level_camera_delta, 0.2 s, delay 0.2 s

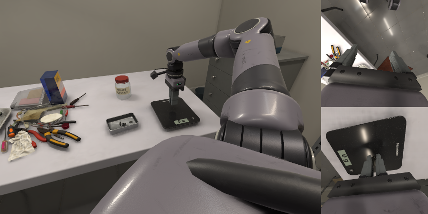R 59 376 624, 0 100 0, -32 0 95, 13. L -306 142 70, 0 100 0, -45 0 -89, 94. Camera 434, 0 55 84, 100 0 0

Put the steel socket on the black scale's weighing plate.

R511517505500500500487 L500500500
